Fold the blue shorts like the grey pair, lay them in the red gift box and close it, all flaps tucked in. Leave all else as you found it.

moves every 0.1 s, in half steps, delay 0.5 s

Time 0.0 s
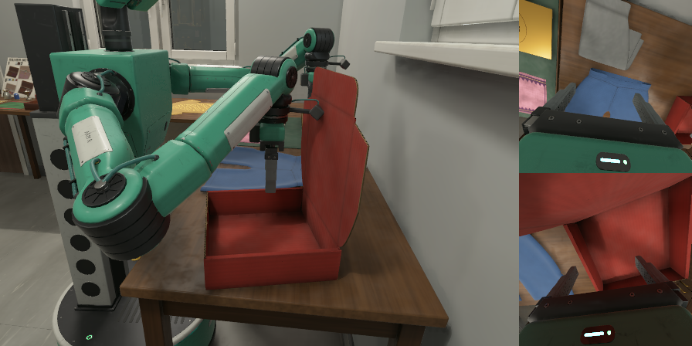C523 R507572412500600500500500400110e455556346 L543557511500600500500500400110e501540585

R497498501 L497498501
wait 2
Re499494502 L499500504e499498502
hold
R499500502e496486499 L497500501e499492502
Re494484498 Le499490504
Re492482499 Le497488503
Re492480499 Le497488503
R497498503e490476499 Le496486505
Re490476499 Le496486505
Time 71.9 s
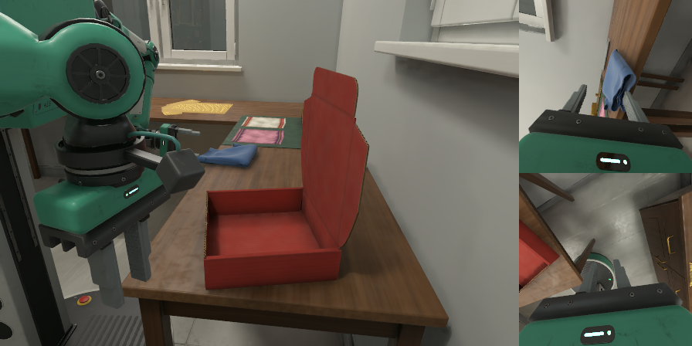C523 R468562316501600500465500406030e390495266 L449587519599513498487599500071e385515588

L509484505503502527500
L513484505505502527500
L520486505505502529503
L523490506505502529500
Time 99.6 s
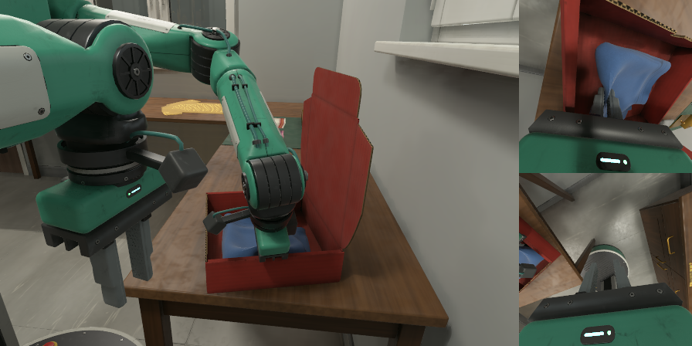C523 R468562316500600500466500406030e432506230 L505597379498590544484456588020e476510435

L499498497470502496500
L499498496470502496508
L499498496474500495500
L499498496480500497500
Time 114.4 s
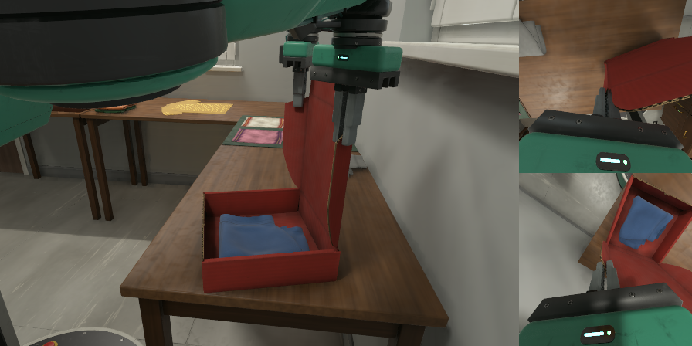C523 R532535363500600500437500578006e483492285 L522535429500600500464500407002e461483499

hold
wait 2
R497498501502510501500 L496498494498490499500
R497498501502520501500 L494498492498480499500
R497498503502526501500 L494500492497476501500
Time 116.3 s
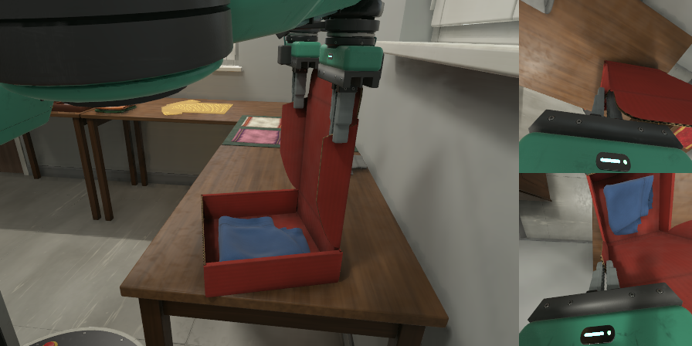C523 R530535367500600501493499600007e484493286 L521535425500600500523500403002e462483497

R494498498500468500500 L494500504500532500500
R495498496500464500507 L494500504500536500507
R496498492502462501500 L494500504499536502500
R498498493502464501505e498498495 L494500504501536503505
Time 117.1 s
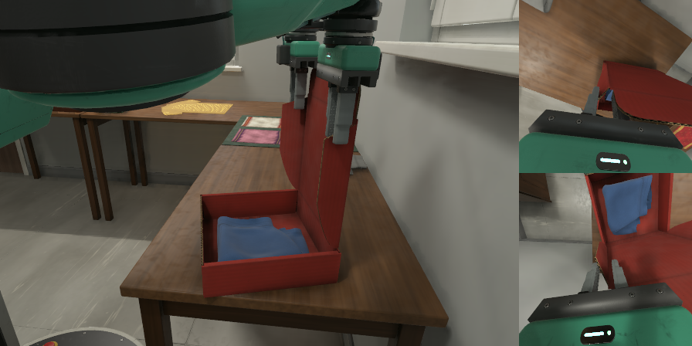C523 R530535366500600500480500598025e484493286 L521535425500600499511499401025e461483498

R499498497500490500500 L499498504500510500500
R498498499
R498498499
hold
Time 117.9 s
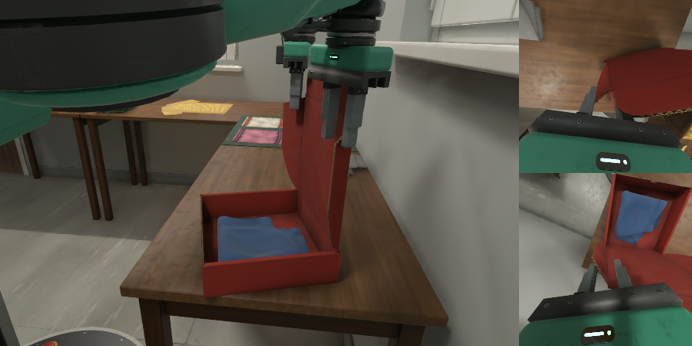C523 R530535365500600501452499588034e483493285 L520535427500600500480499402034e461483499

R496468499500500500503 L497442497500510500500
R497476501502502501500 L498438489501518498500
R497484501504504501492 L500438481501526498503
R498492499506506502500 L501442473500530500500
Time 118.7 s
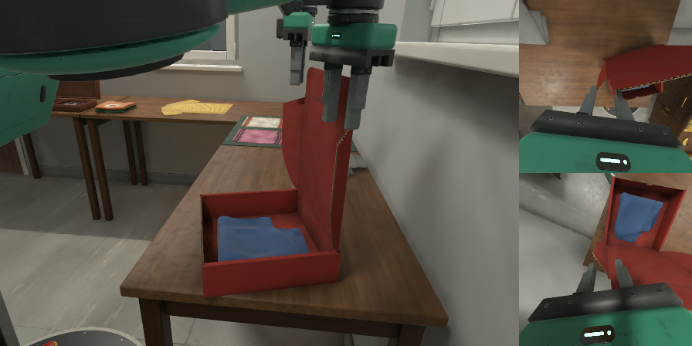C523 R530528365499600502453498588037e483490285 L520519426501600500471500404034e461475496

R499498491509510503496 L505498474501534498500
R500500487509510503500 L506498472501536498500
R501500485511510504496 L507500473500536500503
R503498486511510504500 L509498474500534500500
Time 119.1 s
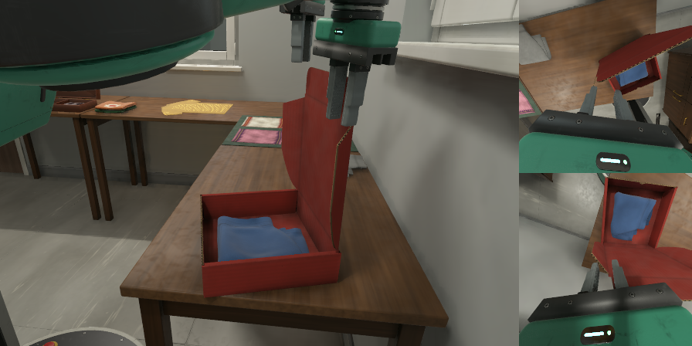C523 R530528364497600508458492590020e482491282 L521511419500600500448500414033e464472490

R502498484509510503497 L509498475500534500495
R502500484509510503500 L510498478500532500500
R502500482509510503500 L510498478500532500500
R504500482509508503500 L512498479500530500500
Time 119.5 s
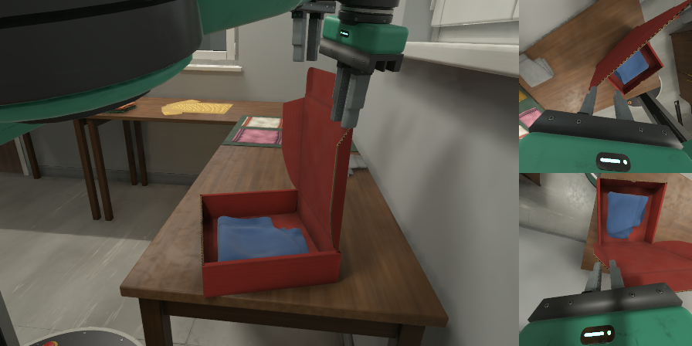C523 R531528362495599516466483592012e480494278 L523511413500600500427500432033e467472485

R504500482508508503492 L511500481499526497500e509498474
R504502482508508503500 L510500484499524497500
R501500485508506503500 L507498486500524500500
R501500485506506502500 L507496487500520500500
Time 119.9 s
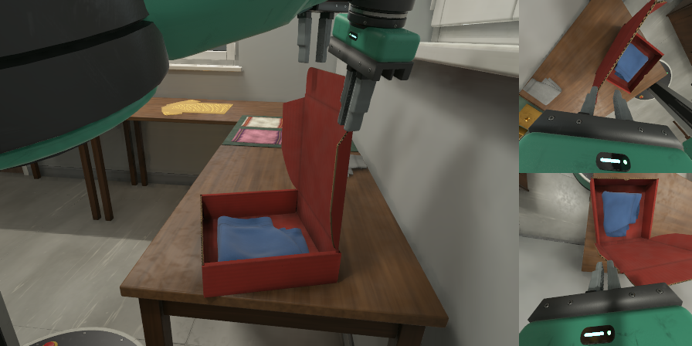C523 R532528358494597524474475593008e478496273 L526511408500600500412500452031e469473479

R502500488504504499500 L505498491500516500500
L501498496
R498498499
hold
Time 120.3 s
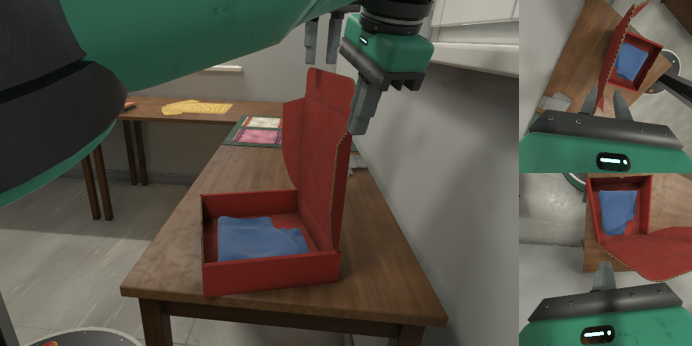C523 R533529354493595531480468593000e476498269 L529511403500600500404500471031e471473474

hold
hold
hold
hold
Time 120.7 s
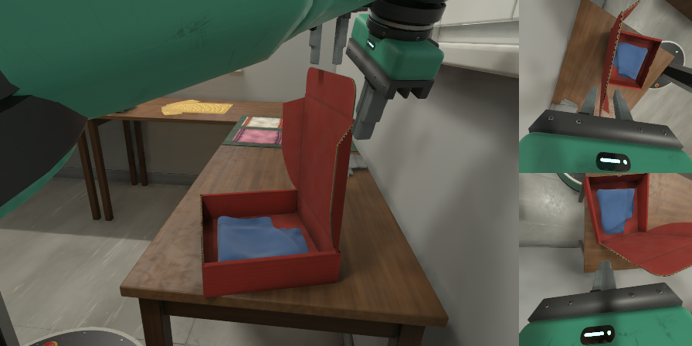C523 R534529351494594534482466592000e474499267 L530511401500600500402500481031e471473472

L497498503
hold
L497498503
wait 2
L497508501500502500496
L497516501500502500491
L497524503
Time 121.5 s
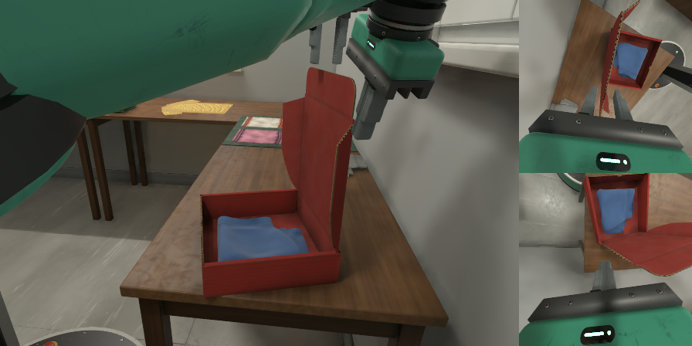C523 R534529351494594534482466592000e474499267 L530511402500600500402500480031e471473472

L497528503500500500495
L497528501
L497526501498500499497
L497524501
L497518501
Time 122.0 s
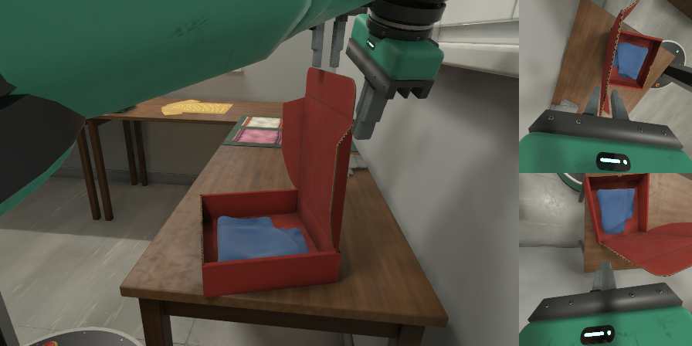C523 R534529351494594534482466592000e474499267 L530513401500600500402500481022e472475473

L497508501
hold
hold
L496498501501500498493
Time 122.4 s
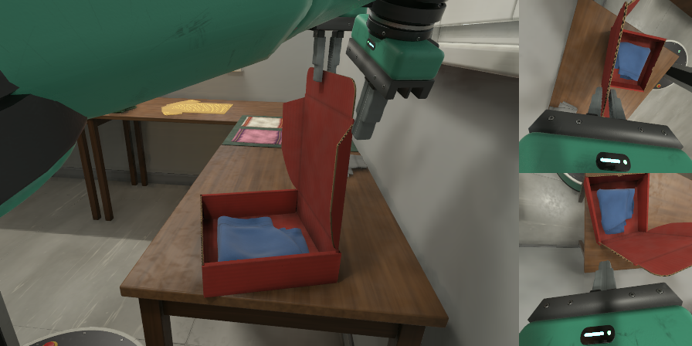C523 R534529351494594534482466592000e474499267 L530520402500600500402500481014e472478474

hold
L497498501500500500500
hold
hold
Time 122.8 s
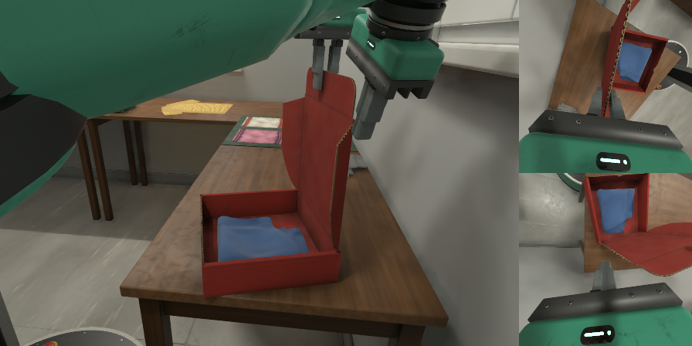C523 R534529351494594534482466592000e474499267 L530522402500600500402500481014e472479474

hold
L496498501501500492500e497492503
Re504498506 L494498500502500482500
L494496500504500478500
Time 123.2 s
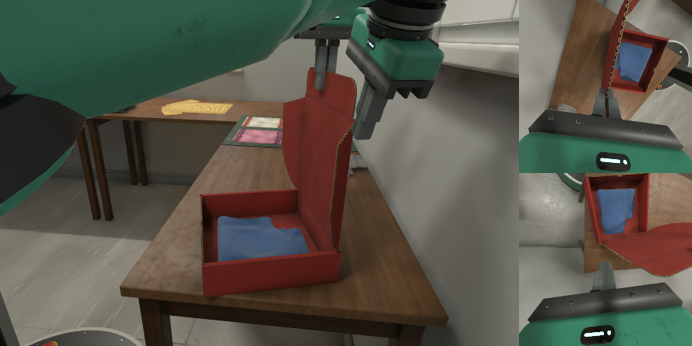C523 R534529351494594534482466592000e474499267 L530522402500600500402500481004e472479474

L493496502504500476500
L495498502505500474500
L496498501506500472500
L494496500506500472500
L493498502506500470500
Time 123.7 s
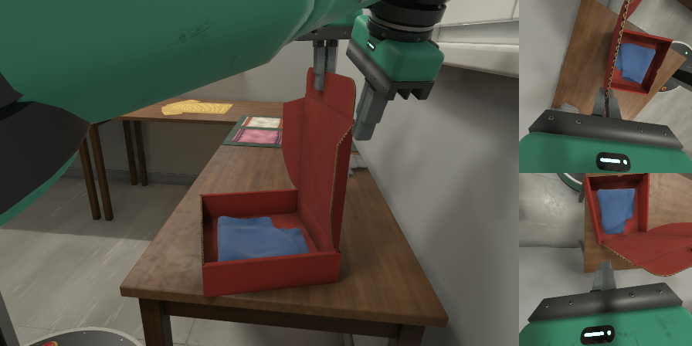C523 R534529351494594533482466592000e474498267 L529522401509600501402509482004e471477477

L493498502507500469500
L493500502507500469500
L493500502507500469500
L492500499508500467500e497490503
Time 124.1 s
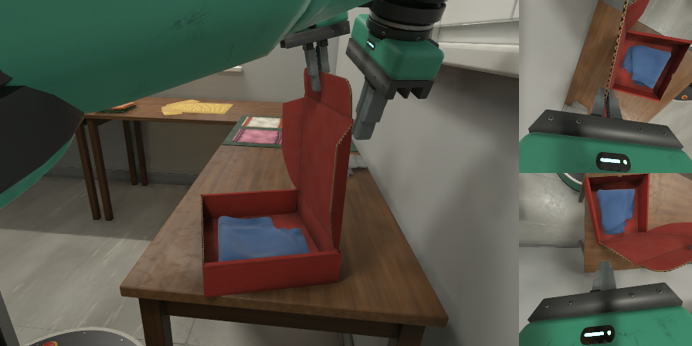C523 R534529351494594534482466592000e474498267 L529522401528596505406529482006e469475481

L492500499506500464500
L491500501506500464500
L491502501508498465500
L494502500506500464500
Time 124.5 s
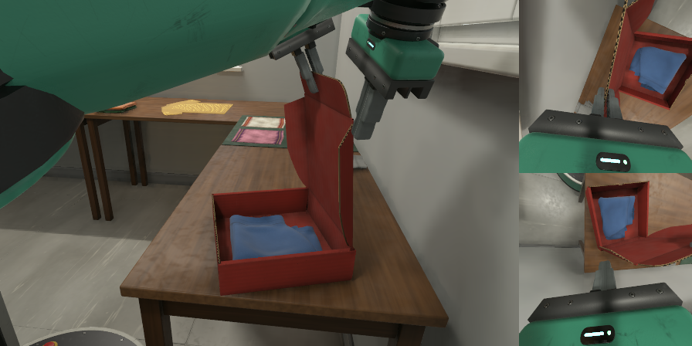C523 R534529351494594534482466592000e474498267 L528522401549587509415550484007e467474484

R497498501 L494504500506500464500
L493504502509500463500
L492504499507500462500e509506482
L494504500506500464500
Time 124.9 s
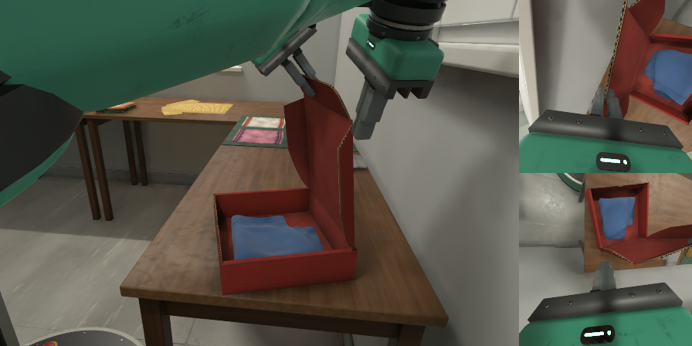C523 R534529351494594534482466592000e474498267 L526523401569571513430570487007e467473483

L496502501508500465500
L495504502508500465500
L495504502506498464500
L494506500506498466500
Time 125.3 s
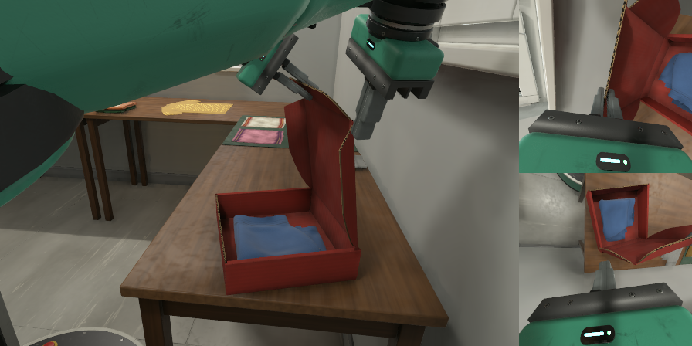C523 R534529351494594534482466592000e474498267 L525524401585550516451587491007e469474481

L496506501506500466500e513514469
L497504501508500467500
L496502501507500469500
L496504501504500470500
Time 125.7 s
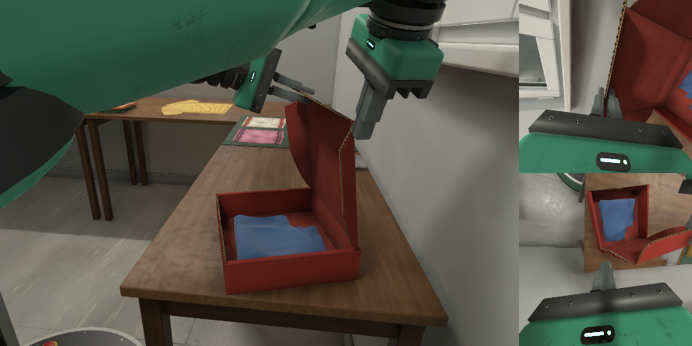C523 R534529351494594534482466592000e474498267 L524525400595525518475597495007e471477476

L497504503504498470500
L497504503506500470500e507532479
L497504501506500472500e505544491
L499502502505500474500e503550497
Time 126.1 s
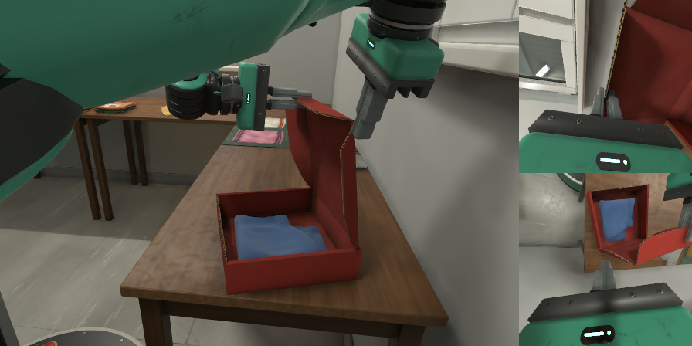C523 R534529351494594534482466592000e474498267 L524527400598501518499600500007e473481470

L499502504504500476500e501550503
Re502506505 L497502503504500478500e499546504
L497500501503500486500
hold
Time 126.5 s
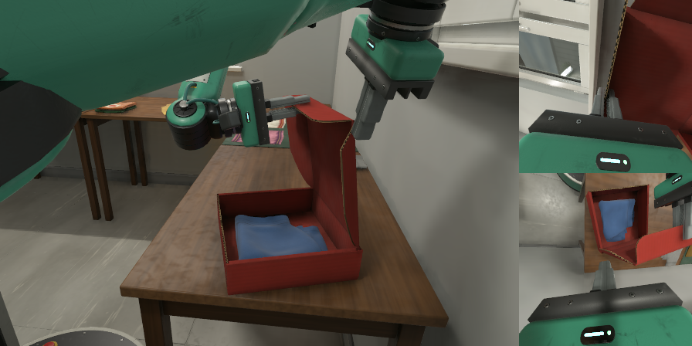C523 R534529351494594534482466592000e474498267 L524528400596479518521598503006e475487466

hold
hold
hold
L496500505501498490500e498526506
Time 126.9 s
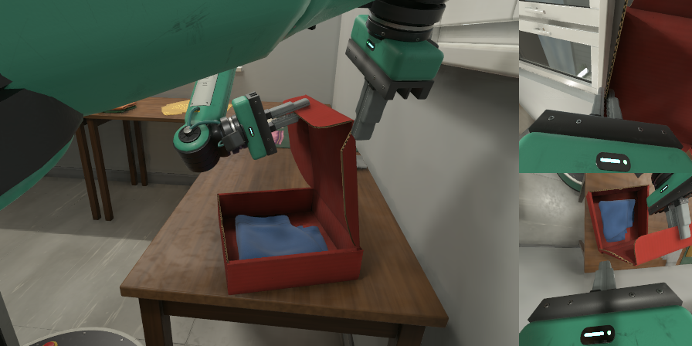C523 R534529351494594534482466592000e474498267 L524529400592464517536593506006e475495467

L496502505502498482500e495550509
L498504506504500478500e493556514
Re503496503 L499502504504500476500e492552510
L499502502505500479500e494542504
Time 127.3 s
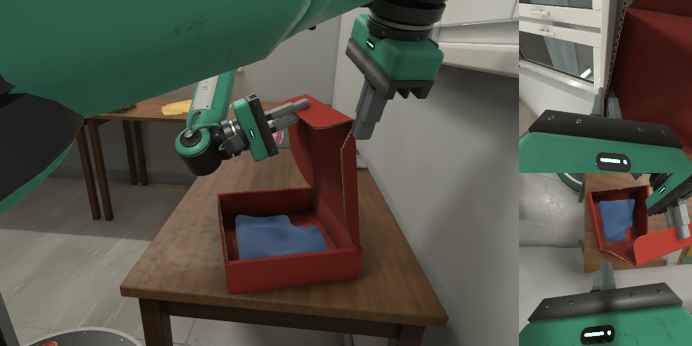C523 R534529351494594534482466592000e474498267 L524529400591463517536593506006e475495467

L497498501503500486503e494530504
L496498501499500502500e490526516
L496496501496500518507e486526529
L497496503494500528500e484528534
